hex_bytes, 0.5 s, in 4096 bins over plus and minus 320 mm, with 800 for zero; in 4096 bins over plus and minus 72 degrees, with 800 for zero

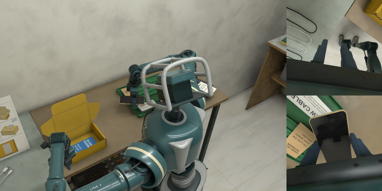R 6 1169 1283, 0 100 0, -1 0 -100, 70. L -292 1141 769, 0 100 0, 60 0 80, 32. Base. Camera 1274, 3 66 75, 100 -5 0

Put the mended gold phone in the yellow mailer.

6DAA607DF80680049075C800800800800800800B57800800800
